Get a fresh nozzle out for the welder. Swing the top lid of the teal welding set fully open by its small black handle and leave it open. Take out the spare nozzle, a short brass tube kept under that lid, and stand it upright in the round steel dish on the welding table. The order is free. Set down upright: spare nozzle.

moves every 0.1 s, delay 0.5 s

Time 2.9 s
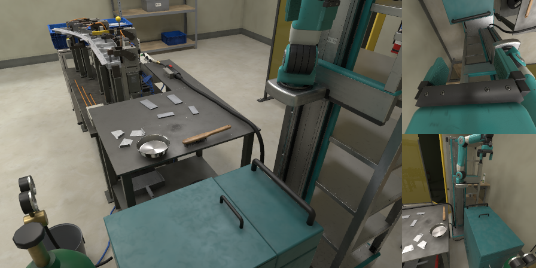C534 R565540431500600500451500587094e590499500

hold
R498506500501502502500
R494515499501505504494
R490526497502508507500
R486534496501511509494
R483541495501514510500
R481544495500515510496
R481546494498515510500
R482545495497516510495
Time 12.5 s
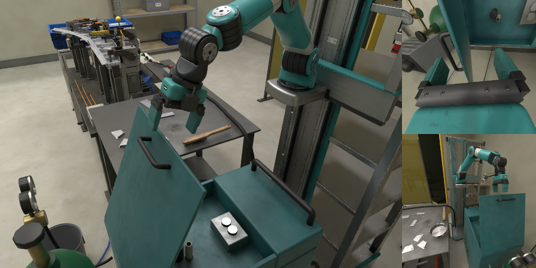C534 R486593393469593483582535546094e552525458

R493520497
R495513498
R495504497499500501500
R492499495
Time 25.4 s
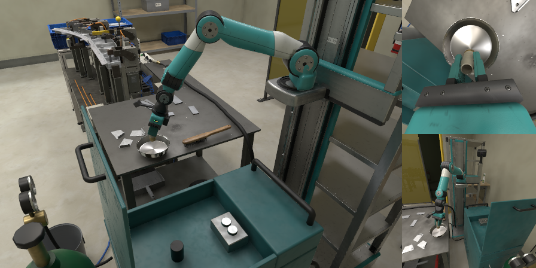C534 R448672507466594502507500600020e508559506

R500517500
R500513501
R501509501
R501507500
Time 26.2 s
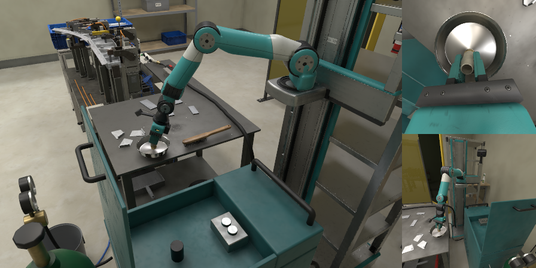C534 R449684507466594503507500600020e505569506

hold
hold
hold
R500500500500500500532
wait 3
R501497500
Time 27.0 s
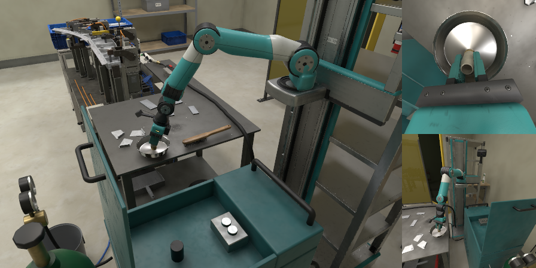C534 R449684507466594502507500600020e505569506

R503489499
R506478498500500500505
R512467498
R517461499500500500509
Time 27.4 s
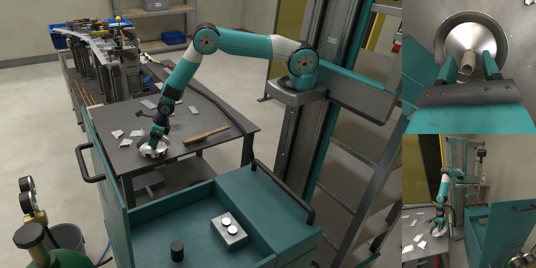C534 R449684507466594502507500600052e505569506

R521461499
R521465499500500500504
R517474499
R511484499
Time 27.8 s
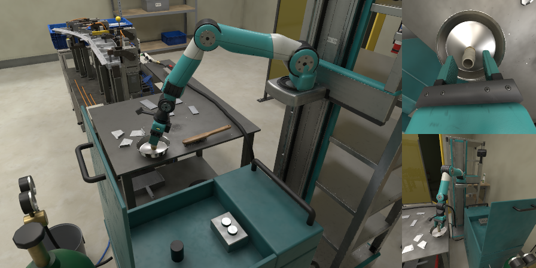C534 R451677506466594502507500600057e507560505

R505492499
hold
hold
hold
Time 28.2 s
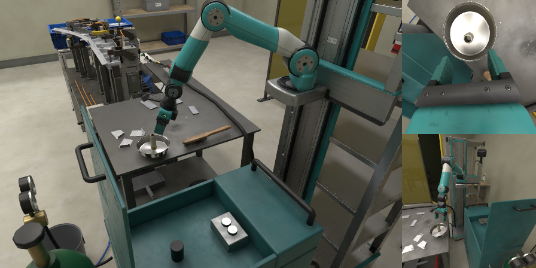C534 R459662506465594502507500600070e514545505

hold
hold
hold
hold
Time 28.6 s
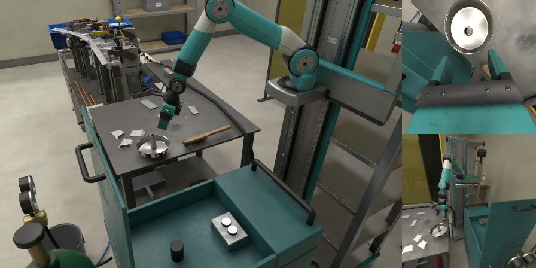C534 R461659506466594502507500600070e515543505

hold
hold
hold
hold
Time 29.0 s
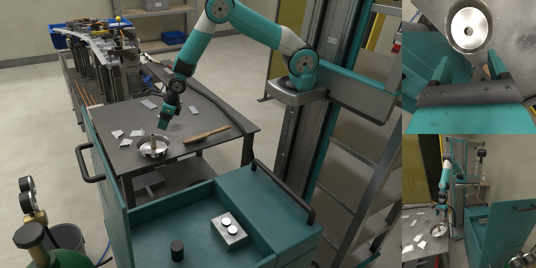C534 R461659506466594502507500600070e515543505

hold
hold
hold
hold
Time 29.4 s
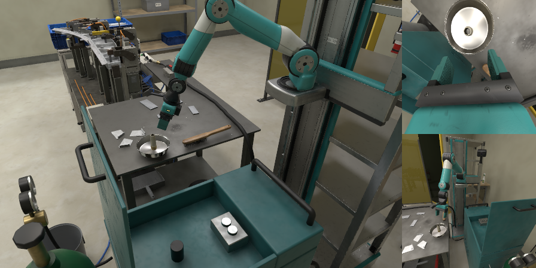C534 R461659506466594502507500600070e515543505

done
